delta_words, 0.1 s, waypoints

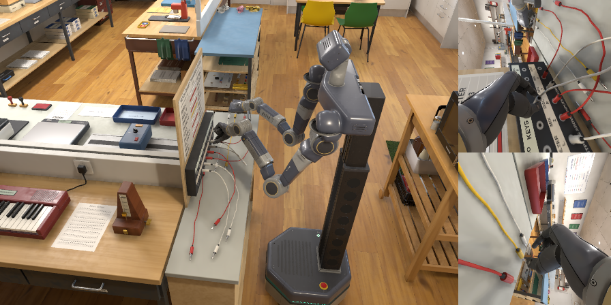R 30 1175 1948, -1 71 71, -99 -12 10, 13, tips 15 27 124, 16 67 125, 6 44 74, -10 40 66, -21 39 59. L -74 1050 1463, -70 72 3, -4 0 -100, 1, tips 12 -35 124, 17 -59 126, 7 -45 63, -10 -43 56, -22 -42 51. Base. Camera 1222, 0 61 79, 100 1 0

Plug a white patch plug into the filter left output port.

R right 0 close 1t500500500i500500500m500500500r500500499l499500500 L left 2 cw 1 close 1t503487495i501513495m500500500r500500500l501501500 B500500500
